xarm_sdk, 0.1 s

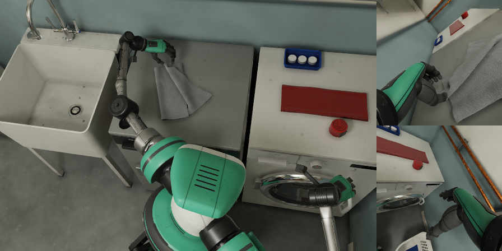R 459 -219 203, -1 0 -100, 100 0 -1, 96, tips 15 -12 123, 21 106 124, 4 106 125, -13 107 122, -28 104 102. L 375 693 66, 24 -15 -96, -83 48 -28, 39, tips 15 -20 124, 21 -74 125, 4 -74 125, -13 -74 122, -27 -76 110. Camera -34 -316 1366, 20 44 -87, 82 -56 -10
right.set_servo_cartesian([458.8, -219.3, 202.6, -179.5, 0.2, 90.3])
right.set_gripper_position(850)
right.move_thumb(15.0, -12.4, 122.9)
right.move_index(21.1, 105.7, 124.2)
right.move_middle(4.0, 106.4, 125.3)
right.move_ring(-12.5, 106.7, 121.6)
right.move_little(-28.1, 104.4, 102.2)
left.set_servo_cartesian([375.0, 693.4, 66.3, -163.5, -0.3, -119.9])
left.set_gripper_position(343)
left.move_thumb(15.1, -19.8, 124.2)
left.move_index(20.9, -73.5, 125.4)
left.move_middle(4.2, -73.6, 124.8)
left.move_ring(-12.5, -73.9, 121.9)
left.move_little(-27.2, -76.1, 109.6)

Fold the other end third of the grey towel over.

right.set_servo_cartesian([458.4, -219.8, 202.5, -179.5, 0.1, 90.3])
right.move_thumb(14.8, -12.4, 123.0)
right.move_index(21.1, 105.6, 124.3)
right.move_ring(-12.6, 106.7, 121.6)
left.set_servo_cartesian([380.2, 665.2, 89.3, -161.5, -1.4, -118.1])
left.move_thumb(15.4, -19.5, 124.6)
left.move_middle(4.2, -74.4, 125.1)
left.move_ring(-12.5, -74.0, 121.8)
left.move_little(-27.1, -76.3, 109.6)
